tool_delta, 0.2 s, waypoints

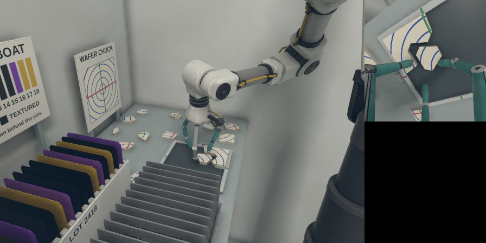R 64 510 751, 5 98 18, -96 9 -26, 61, tips 0 -37 199, 32 18 199, -32 19 199. Base. Camera 1337, 1 47 88, 100 -1 0

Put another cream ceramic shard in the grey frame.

R498482503500501500501t500500500i500500500m500499500 B500500500
